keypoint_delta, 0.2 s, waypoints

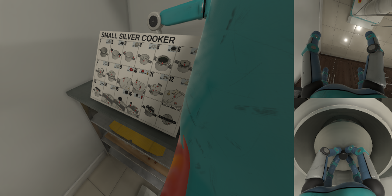R 42 213 580, 0 100 1, -99 0 16, 20, tips 0 -15 123, 15 0 123, 0 19 123, -18 0 123. L -343 135 -232, 0 100 0, 87 0 50, 126, tips 0 73 123, 73 0 123, 0 -73 123, -73 0 123. Base. Head -60 38. Camera 296, 0 62 79, 100 0 0

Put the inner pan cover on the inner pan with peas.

R500501500510500499489499502t500491500i509500500m500508500r492500500 L500500500 B500500500 E501500
